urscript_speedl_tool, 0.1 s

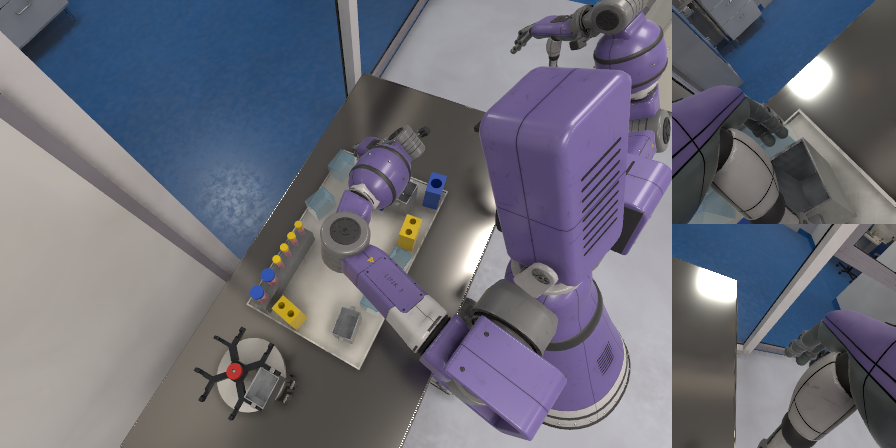R 410 746 748, 0 100 1, -56 0 83, 96, tips 15 -12 123, 21 106 124, 4 106 125, -12 107 122. L 12 929 596, 0 100 0, 75 0 -66, 85, tips 15 4 125, 24 -97 126, 6 -97 125, -10 -40 66. Base. Camera 1030, -10 91 41, 99 11 0

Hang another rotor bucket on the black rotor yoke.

speedl(in_tool([0.000, 0.000, 0.000, 0.00, 0.00, 0.00]), a=5) # right
rq_move(0) # right
set_thumb([0.000, 0.000, 0.000]) # right
set_index([0.000, 0.000, 0.000]) # right
set_middle([0.000, 0.000, 0.000]) # right
set_ring([0.000, 0.000, 0.000]) # right
speedl(in_tool([0.003, -0.001, 0.024, 0.00, 0.00, 0.00]), a=5) # left
rq_move(28) # left
set_thumb([0.000, 0.000, 0.000]) # left
set_index([0.000, 0.000, 0.000]) # left
set_middle([0.000, 0.000, 0.000]) # left
set_ring([0.000, 0.000, 0.000]) # left
set_base([0.000, 0.000, 0.00])
